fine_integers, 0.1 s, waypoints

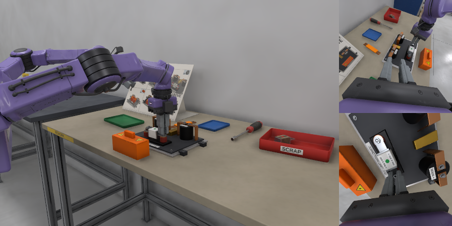R 617 -70 67, 0 0 -100, 100 6 0, 9. L 595 193 206, 44 -69 -58, -84 -53 0, 22. Base. Camera 184 -936 381, 45 85 -25, 88 -47 -2
61661,-6964,6653,-21488,-22874,-48,915,59530,19310,20609,21488,-11811,11120,2224,0,0,0

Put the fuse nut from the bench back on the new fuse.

61608,-6881,6719,-21404,-22954,-49,1715,59546,19326,20626,21489,-11811,11122,2309,-51,0,-6
